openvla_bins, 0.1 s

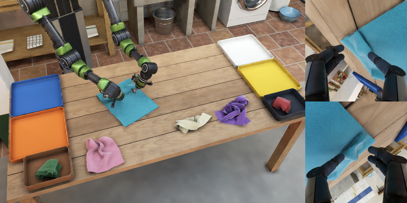R -269 -32 1835, -44 7 89, -87 -28 -41, 52, tips 0 -35 145, 12 34 146, -12 34 147. L -129 -115 1901, -44 8 89, -18 97 -17, 53, tips 0 35 145, 12 -35 147, -12 -34 147. Base. Camera 1393, 0 -67 -74

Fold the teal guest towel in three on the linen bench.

129 129 120 123 134 116 116 128 125 128 128 131 128 128 131 128 131 126 123 114 131 132 117 128 131 128 128 124 128 128 125 128 128 128 128
